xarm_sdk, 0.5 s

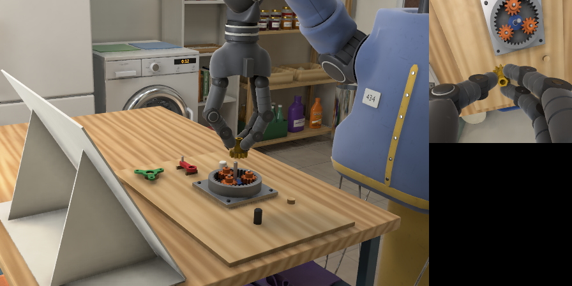R 687 116 157, 0 1 -100, -97 25 0, 4, tips 0 -15 177, 15 13 178, -15 11 179. Camera 1212 891 450, -50 -81 -31, -86 51 3
arm.set_servo_cartesian([686.9, 116.3, 156.9, 179.8, 0.4, -104.7])
arm.set_gripper_position(23)
arm.move_thumb(0.0, -15.0, 176.8)
arm.move_index(15.2, 12.6, 178.2)
arm.move_middle(-15.2, 10.8, 178.5)

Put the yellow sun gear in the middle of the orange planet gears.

arm.set_servo_cartesian([642.6, 39.2, 132.6, 179.1, 0.1, -106.0])
arm.set_gripper_position(0)
arm.move_thumb(0.0, -12.1, 174.8)
arm.move_index(15.2, 10.1, 177.4)
arm.move_middle(-15.2, 7.2, 177.3)
